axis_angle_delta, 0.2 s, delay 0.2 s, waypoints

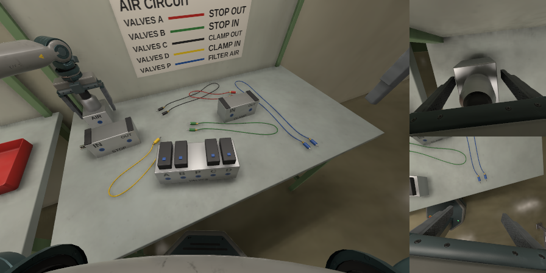R 404 -420 1124, 0 0 -100, 0 -100 0, 128. L 647 492 858, 0 0 -100, 44 -90 0, 120. Base. Camera 131 1 1319, 63 1 -77, 2 -100 0

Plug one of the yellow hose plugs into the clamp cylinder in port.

right position: 0.1 0.0 0.0
left position: 0.0 0.0 3.5; rotation: -0.43 0.27 0.86 0.2
base: 0.0 0.0 0.0
